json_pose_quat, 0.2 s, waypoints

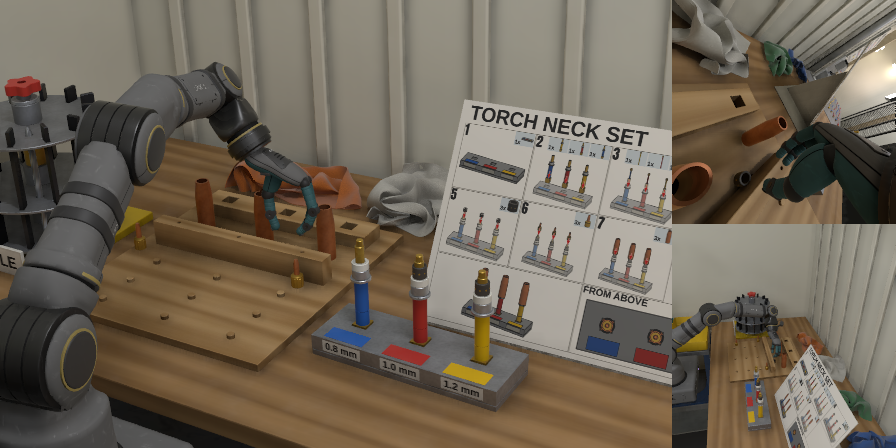R 575 25 81, -17 -4 -99, 21 -98 0, 29, tips 13 19 105, 18 60 105, 4 60 106. Base. Camera -610 -789 792, 76 47 -45, 51 -86 -5
{"arm": {"position": [0.575, 0.025, 0.081], "rotation": [0.009, 0.991, 0.106, -0.084], "gripper": 0.029, "thumb": [0.013, 0.019, 0.105], "index": [0.018, 0.060, 0.105], "middle": [0.004, 0.060, 0.106]}, "base": [0.000, 0.000, 0.000]}

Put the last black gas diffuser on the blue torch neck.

{"arm": {"position": [0.580, 0.039, 0.074], "rotation": [0.010, 0.990, 0.110, -0.087], "thumb": [0.013, 0.018, 0.105]}}
